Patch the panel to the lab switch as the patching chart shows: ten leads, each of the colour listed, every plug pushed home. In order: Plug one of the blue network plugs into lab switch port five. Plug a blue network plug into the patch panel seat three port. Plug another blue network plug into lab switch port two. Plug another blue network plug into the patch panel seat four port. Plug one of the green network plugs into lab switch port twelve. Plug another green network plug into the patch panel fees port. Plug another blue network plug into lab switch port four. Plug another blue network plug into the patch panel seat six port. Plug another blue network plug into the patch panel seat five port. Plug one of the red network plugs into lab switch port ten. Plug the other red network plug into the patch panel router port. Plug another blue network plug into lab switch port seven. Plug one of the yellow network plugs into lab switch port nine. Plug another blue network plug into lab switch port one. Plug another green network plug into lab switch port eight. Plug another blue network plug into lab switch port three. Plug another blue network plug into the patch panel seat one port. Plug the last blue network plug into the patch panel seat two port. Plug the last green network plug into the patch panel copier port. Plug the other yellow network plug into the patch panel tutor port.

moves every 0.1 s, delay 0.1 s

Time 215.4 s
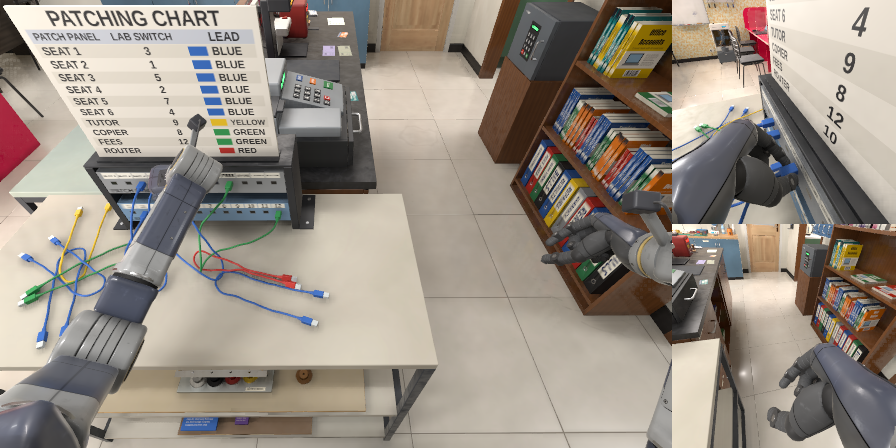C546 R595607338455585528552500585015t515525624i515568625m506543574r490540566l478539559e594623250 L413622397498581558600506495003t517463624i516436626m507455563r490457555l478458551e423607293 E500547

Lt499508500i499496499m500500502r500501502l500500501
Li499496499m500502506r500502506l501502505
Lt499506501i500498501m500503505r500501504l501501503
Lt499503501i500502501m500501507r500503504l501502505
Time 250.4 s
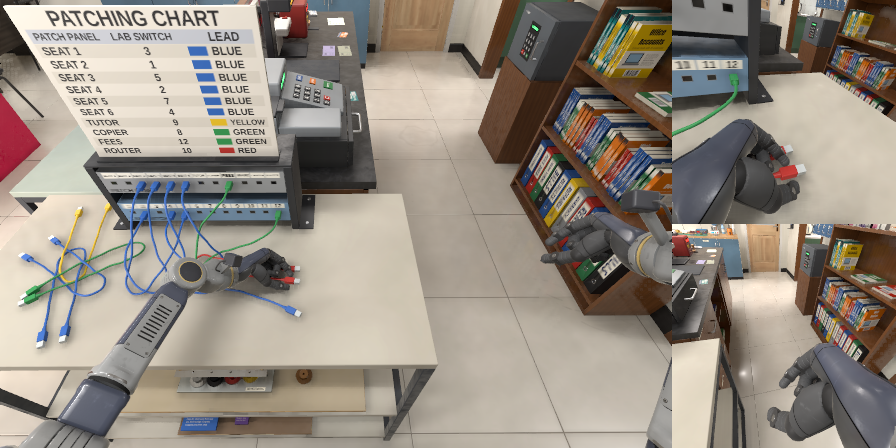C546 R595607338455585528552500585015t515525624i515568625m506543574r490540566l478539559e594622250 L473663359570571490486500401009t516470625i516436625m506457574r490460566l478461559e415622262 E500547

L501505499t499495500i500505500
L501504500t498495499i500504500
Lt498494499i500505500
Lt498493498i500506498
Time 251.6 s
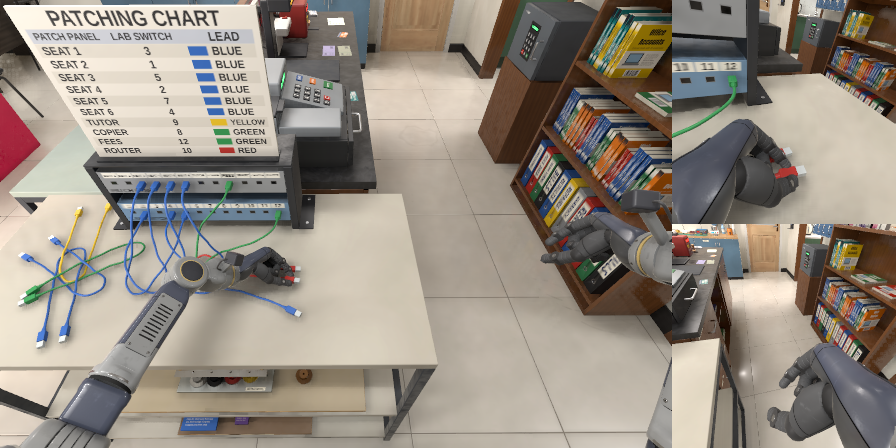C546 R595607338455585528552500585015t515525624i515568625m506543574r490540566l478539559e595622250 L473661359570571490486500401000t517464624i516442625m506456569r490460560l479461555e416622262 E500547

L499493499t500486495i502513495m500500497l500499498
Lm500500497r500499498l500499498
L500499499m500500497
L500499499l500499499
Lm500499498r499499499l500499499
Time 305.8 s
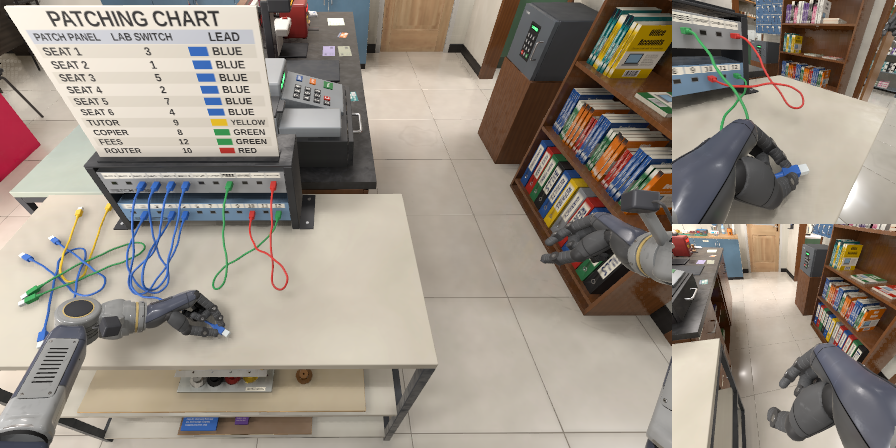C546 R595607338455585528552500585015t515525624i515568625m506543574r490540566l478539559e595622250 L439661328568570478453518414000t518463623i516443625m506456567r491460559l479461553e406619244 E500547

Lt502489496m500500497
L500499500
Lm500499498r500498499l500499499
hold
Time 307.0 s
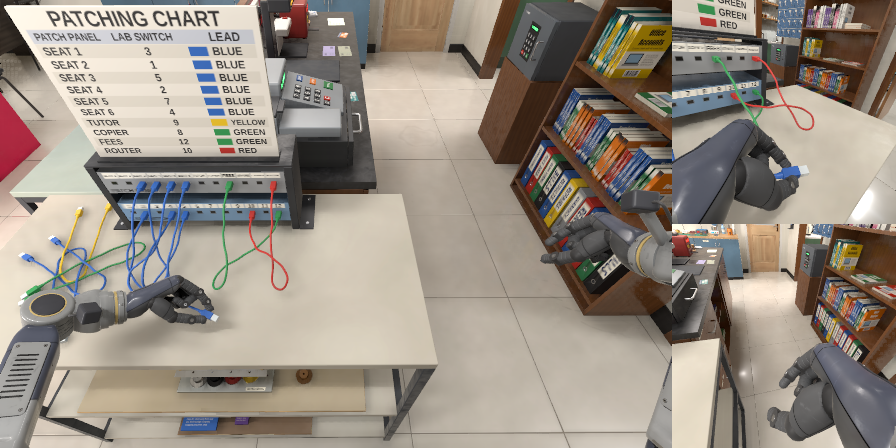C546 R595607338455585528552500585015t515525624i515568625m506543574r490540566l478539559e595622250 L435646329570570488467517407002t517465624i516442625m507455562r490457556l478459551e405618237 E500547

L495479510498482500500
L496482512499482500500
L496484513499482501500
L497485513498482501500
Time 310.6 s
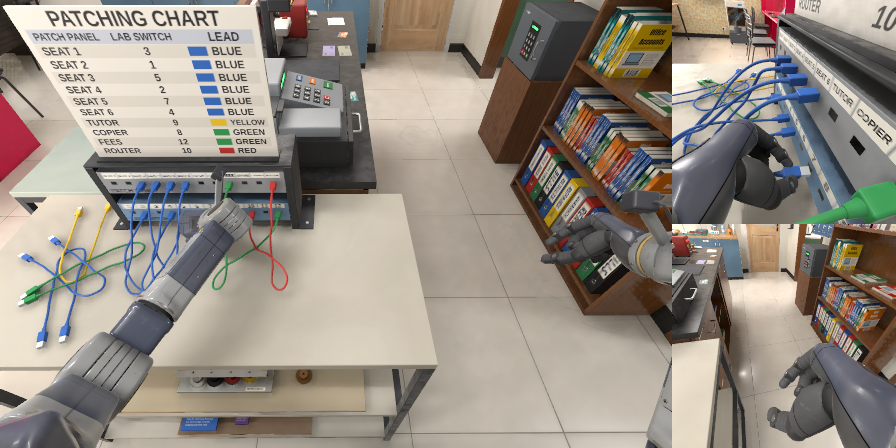C546 R595608338455585528552500585015t515525624i515568625m506543574r490540566l478539559e594622250 L421648393498576565600498506001t516465624i520442626m507455562r490457556l478458551e424613287 E500547

hold
hold
hold
hold
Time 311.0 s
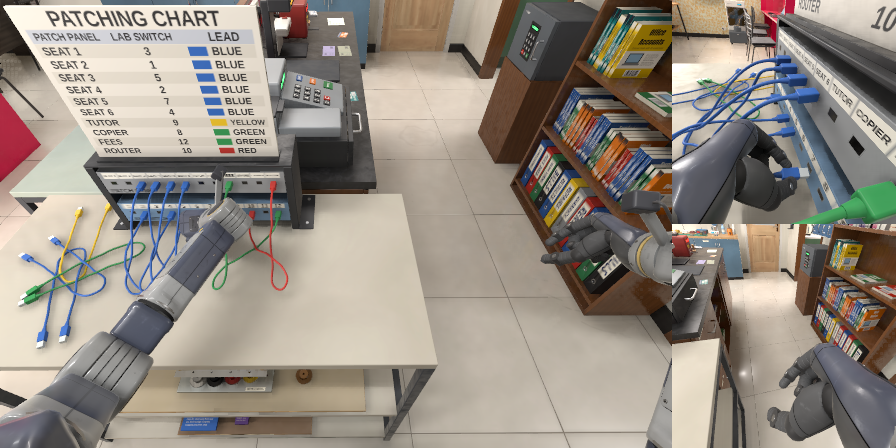C546 R595607338455585528552500585015t515525624i515568625m506543574r490540566l478539559e594622250 L421648393498576565600498506002t514466624i517442625m507455562r490457555l478458551e424613287 E500547

hold
L498500497503494497500
L497500496505489495500
L498500498503492497500
L499499502501497499500
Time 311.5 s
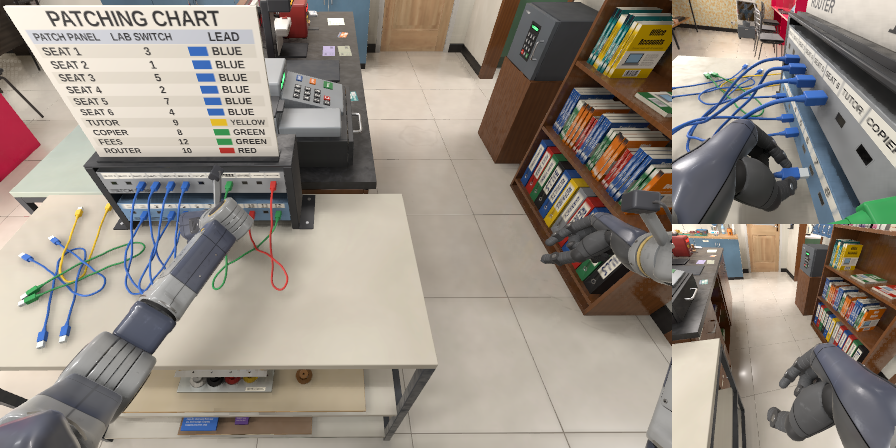C546 R595607338455585528552500585015t515525624i515568625m506543574r490540566l478539559e594622250 L420648392495573568599494514002t514466624i517442625m507455562r490457555l478458551e425614287 E500547

hold
hold
hold
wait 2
L499499499
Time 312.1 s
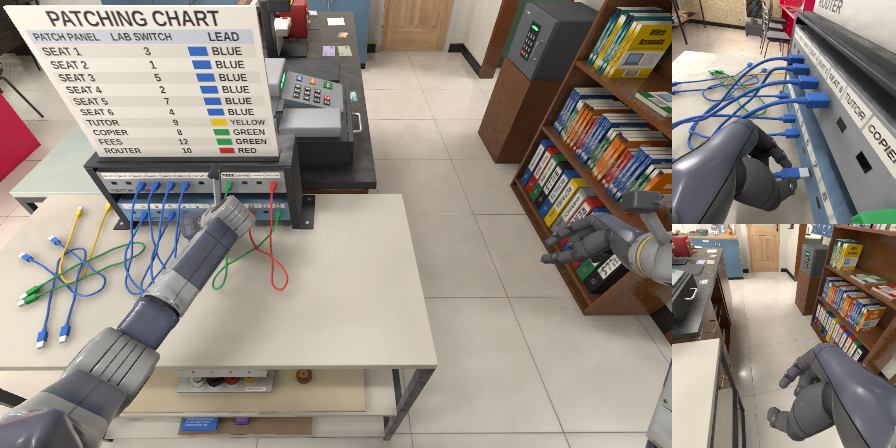C546 R595607338455585528552500585015t515525624i515568625m506543574r490540566l478539559e594622250 L420648393494573568598493516002t514466624i517442625m507455562r490457555l478458551e426613288 E500547

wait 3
L500498499500499500500
L501498500500498500500
L501498502500498500500
L500499503
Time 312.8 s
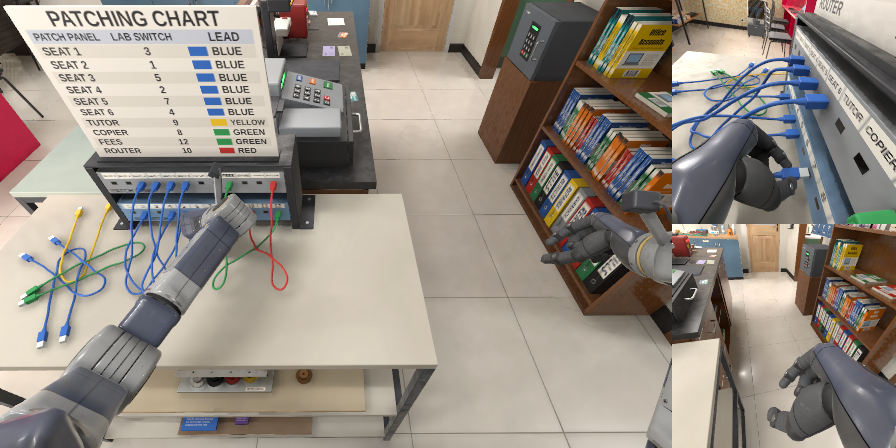C546 R595607338455585528552500585015t515525624i515568625m506543574r490540566l478539559e594622250 L420647393493573568598493518002t514466624i517442625m507455562r490457555l478458551e426613289 E500547

hold
L500499500t503486496i502515495
Lt503483494i503518493
Lt503481493i503520491
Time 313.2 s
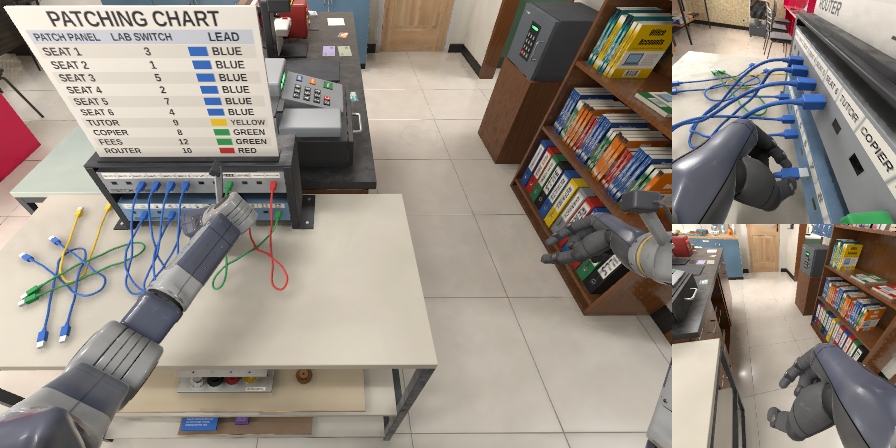C546 R595607338455585528552500585015t515525624i515568625m506543574r490540566l478539559e594623250 L420647394492573568598493519002t514465624i517442626m507455562r490457555l478458551e427612290 E500547

Lt503477491i503524489
L500500497t504474489i503527487
L500500494t505473489i505527487
Lt504476491i503524489
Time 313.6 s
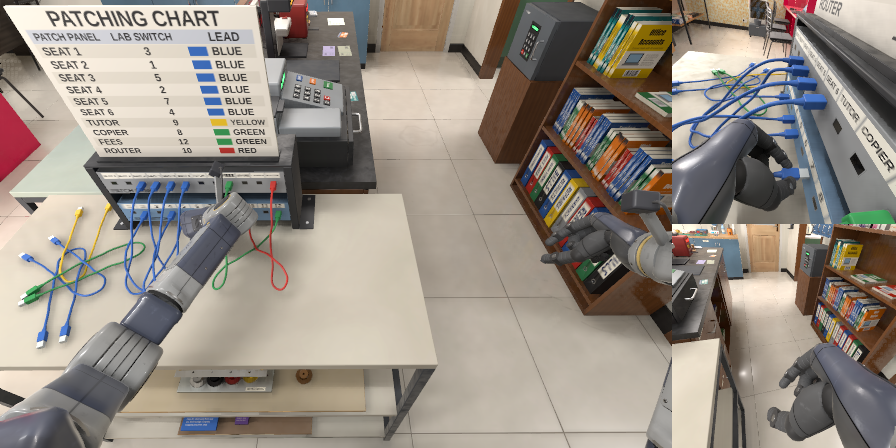C546 R595608338455585528552500585015t515525624i515568625m506543574r490540566l478539559e594622250 L420647393493573568598493518001t514465624i517443625m507455562r490457555l478458551e427612290 E500547

Lt503484495i502517494
L500500500t502487496i502513495
L500500501i502514495
hold
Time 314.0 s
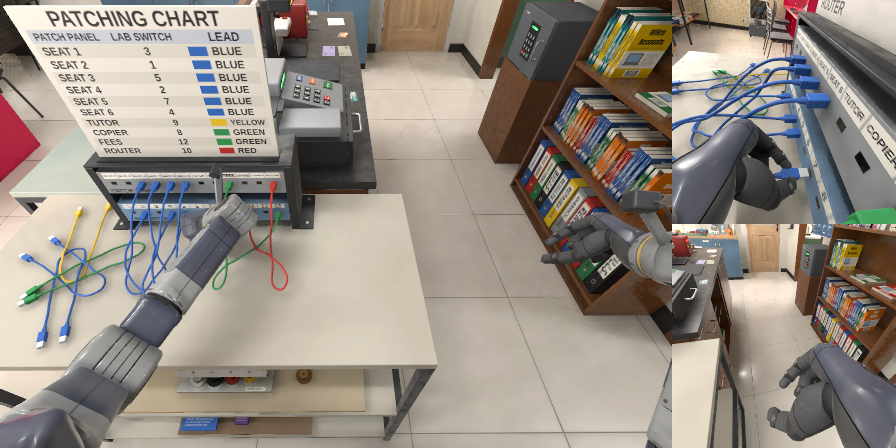C546 R595607338455585528552500585015t515525624i515568625m506543574r490540566l478539559e594622250 L421647393493573568598493518002t514466624i516442625m507455562r490457555l478458551e427613289 E500547

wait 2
L499499499
L499498500
L499499501
L500500502
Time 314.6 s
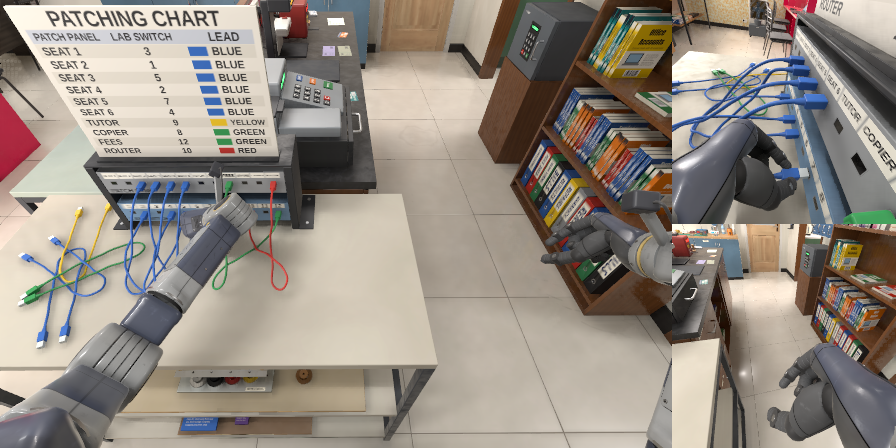C546 R595607338455585528552500585015t515525624i515568625m506543574r490540566l478539559e594622250 L420647394493573568598493518002t514466624i516442625m507455562r490457555l478458551e427612290 E500547

hold
L500499500
Lt503483495i503517494
Lt503486496i503514495
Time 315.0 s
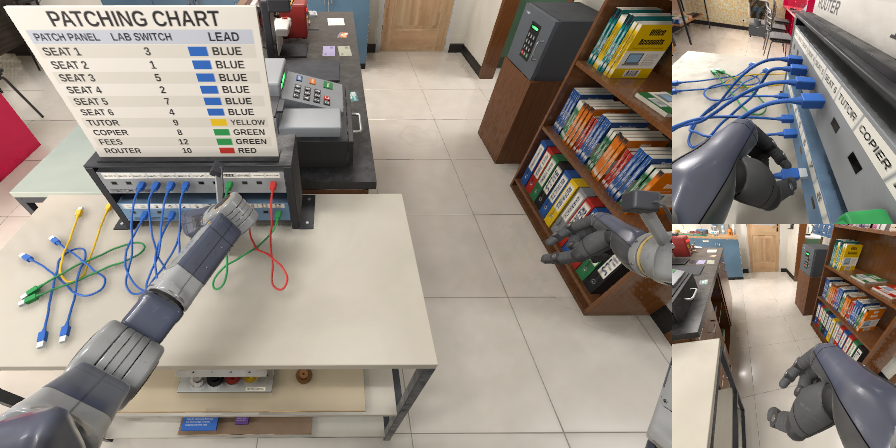C546 R595607338455585528552500585015t515525624i515568625m506543574r490540566l478539559e594622250 L421647395493573568598493518002t514466624i516442625m507455562r490457555l478458551e427612290 E500547

hold
L499499500500501499500
L499499502500502499500e497496503
L500499503
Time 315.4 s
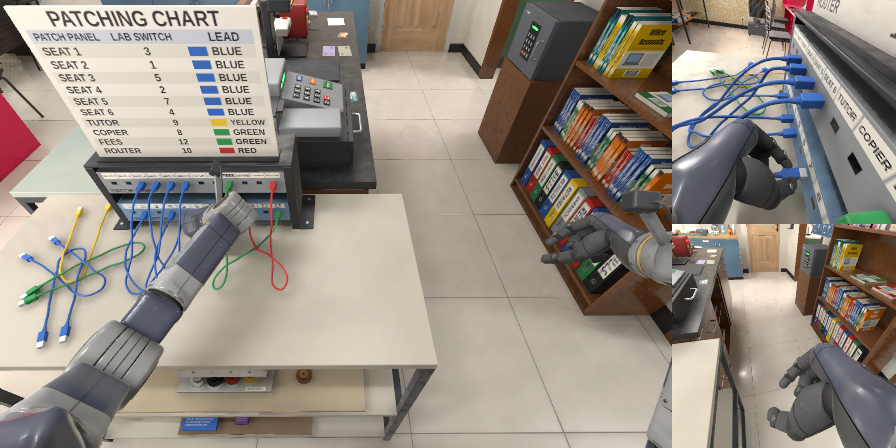C546 R595607338455585528552500585015t515525624i515568625m506543574r490540566l478539559e594623250 L420647395494573568598492518002t514466624i517442626m507455562r490457555l478458551e427612290 E500547

L501500503t502485495i501516494
Lt503482494i502519493
Lt503479492i503521491
Lt504477491i504524489
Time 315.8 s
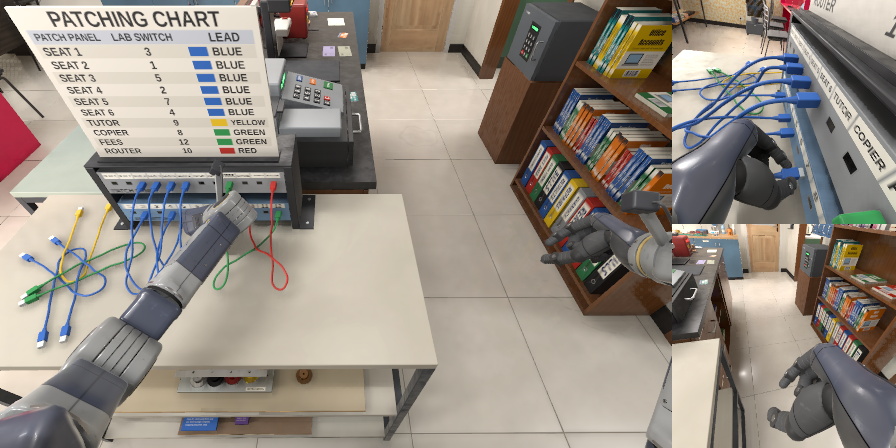C546 R595608338455585528552500585015t515525624i515568625m506543574r490540566l478539559e594623250 L421648396494573568598492517002t514465624i517442626m507455562r490457555l478458551e426611291 E500547

Lt504474489i503527487
Lt504472488i504529485
L501499500t505469486i505531484
L502499502t506462480i507538477
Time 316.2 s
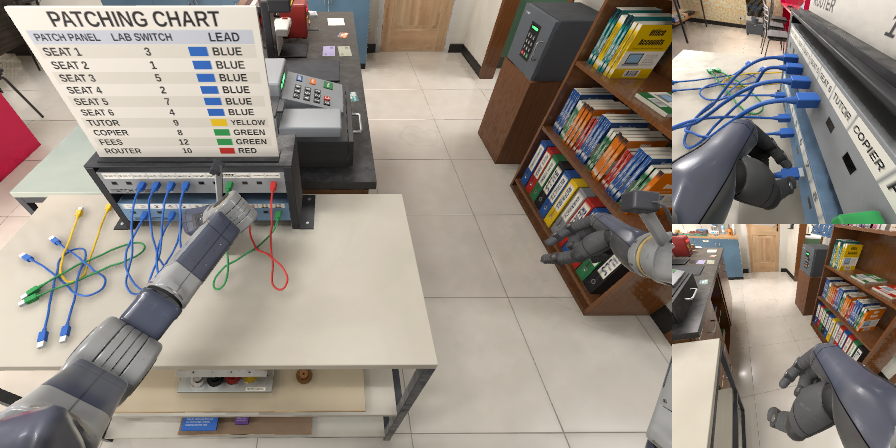C546 R595608338455585528552500585015t515525624i515568625m506543574r490540566l478539559e594623250 L421648396494573568598492517001t513465624i517442626m507455562r490457555l478458551e426611291 E500547

L503499505t507461479i508539476
L503499508
L502500510i508540475
hold
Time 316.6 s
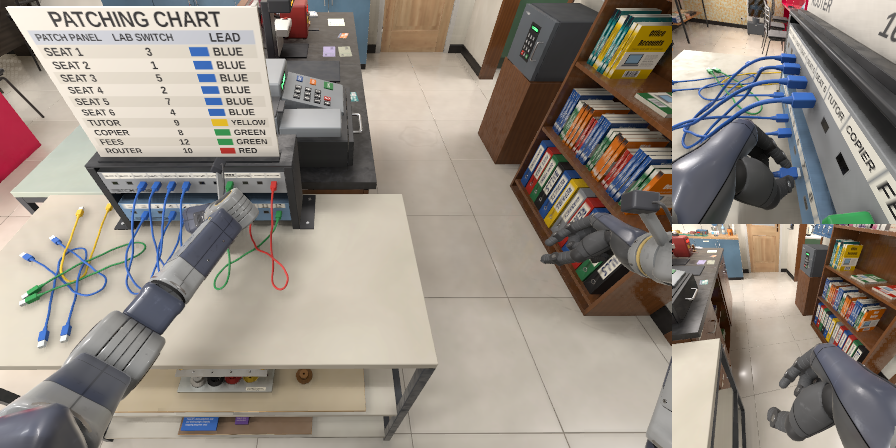C546 R595607338455585528552500585015t515525624i515568625m506543574r490540566l478539559e594623251 L421647398494573568598492517000t512463623i516441626m507455562r490457555l478458551e428610294 E500547

hold
L500500499t510464481
L499500495
hold
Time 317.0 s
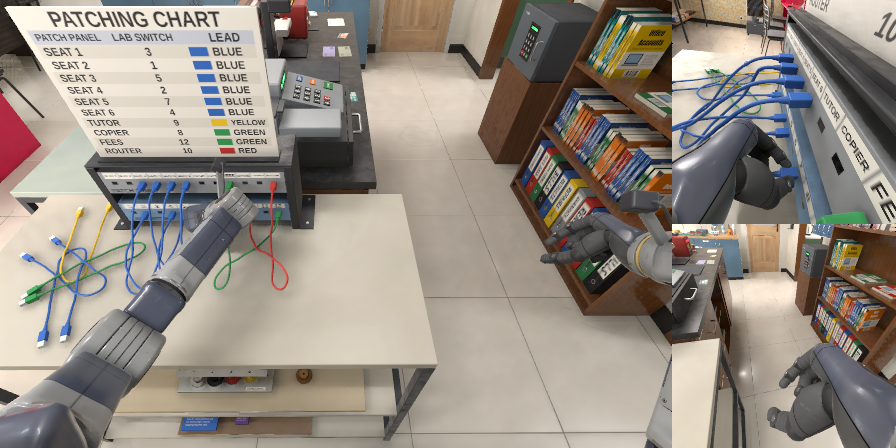C546 R595608339455585528552500585015t515525624i515568625m506543574r490540566l478539559e594623250 L421647398494573568598492517000t513463623i516441626m507455562r490457555l478458551e428609294 E500547

Lt507466482i507538477
L500499497t506473488i506532484l500500499
R500499498 Lt505481493i504524490m500499499
R499499499 Lt503484494i503520492
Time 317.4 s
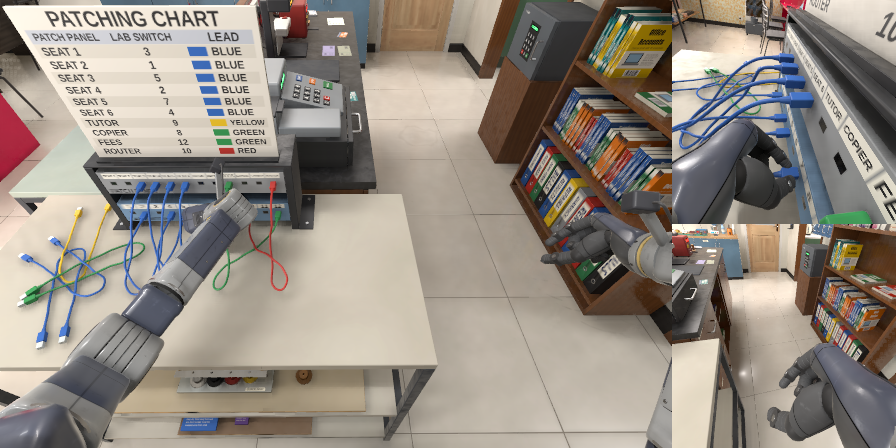C546 R595608338455585528552500585015t515525624i515568625m506543574r490540566l478539559e594623250 L421647397494573568598492517000t513464624i516442626m507455562r490457555l478458550e427610292 E500547

R494500502501502501500 Lt501494498i502507498m500501500l500500501
R486501506501505501500 Lt500500499i501499500m500501501
R475502513501509502500 Lt500501500i500498500
R466503519502512503500 L500499497t499502500i499497500
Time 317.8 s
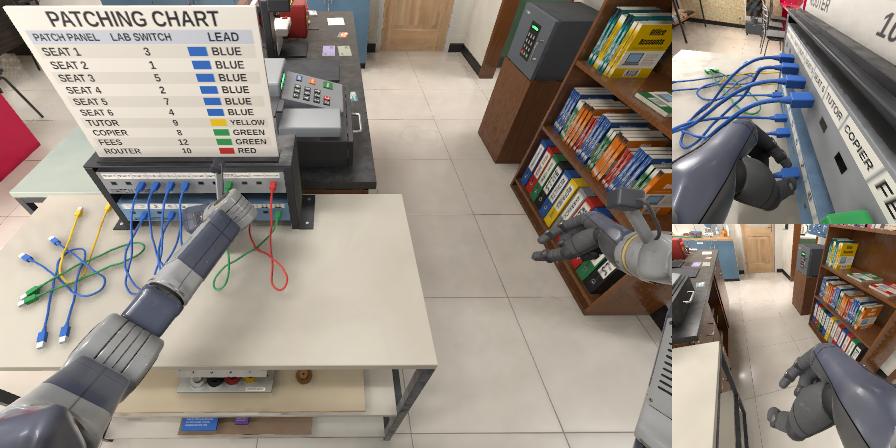C546 R591608341455584531557500582015t515525624i515568625m506543574r490540566l478539559e593623250 L421647397494573568598492517003t514466624i517440626m507455562r490457555l477458551e427610292 E500547

R460504523503514503500 L499496495t500503500i500496500
R457504524503515503500 L498491492t501506500i499494499m500500504r500502504l500500502
R456504524504515503500e489502519 L498482486500501500500i499496499m500501504r500504505l501501503
R456504523504515503500e491499523 L499473481499504500500m500501509r500501505l501503506
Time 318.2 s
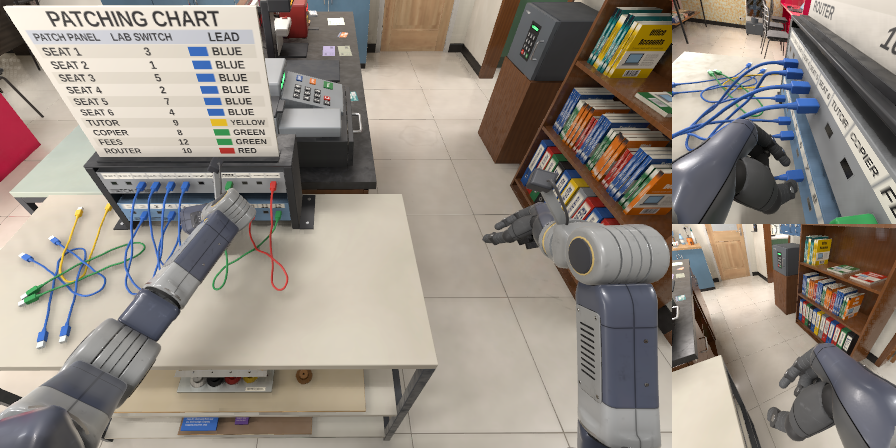C546 R574610351459580543573501568015t515525624i515568625m506543574r490540566l478539559e586626257 L421645394495573568598492516010t514470624i516435626m507456564r490458557l477458552e426611291 E500547

R457505523504516502500e491496528 L499466479499507500500r500501503l501502503
R456505524504516502500e489493533 L499463479499509500500r500500502l501502504
R456505525504515502500e487490538 L498462479498510501500i500501500m500500502r500500502l501501503e484501488
R456505525504515503500e483488541 L498463479498510501500t501502500i500499500m499500502r500500502e484499489
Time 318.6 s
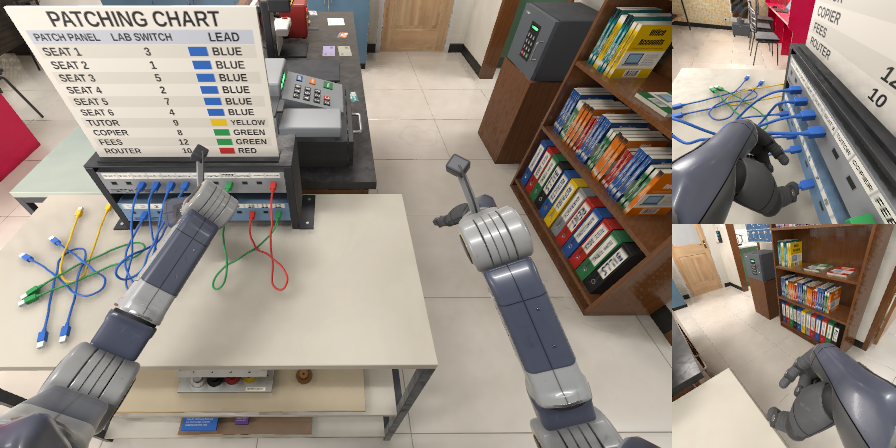C546 R554612363468576556587500550015t515525624i515568625m506543574r490540566l478539559e582625268 L421630386502574567600492506012t514472624i515433625m507457572r490460562l479461557e421614284 E500547

R458504524505515502500e479486540 L497467478498512501500r500500502l500500502e484500487
R462503521504513502500e477485536 L496472476498514501500i500498500m500500502r500500502
R471502515503510501500 L494480474498516501500r500500502
R482501509502506501500 L493486473498517501500
